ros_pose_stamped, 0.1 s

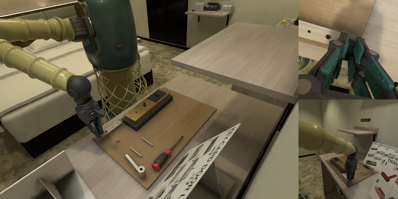R 712 -302 71, 0 0 -100, 38 -93 0, 11. Base. Camera 1304 -265 620, -74 29 -61, 42 90 -9
pose: {position: {x: 0.7122, y: -0.3023, z: 0.0707}, orientation: {x: -0.981, y: -0.192, z: 0.001, w: 0.001}}
gripper: {position: 0.0115}
base: {forward: 0.0000, left: 0.0000, turn_left: 0.000}

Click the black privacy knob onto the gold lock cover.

pose: {position: {x: 0.7124, y: -0.3003, z: 0.0747}, orientation: {x: -0.979, y: -0.203, z: 0.002, w: 0.001}}
gripper: {position: 0.0066}
base: {forward: 0.0002, left: 0.0000, turn_left: 0.000}
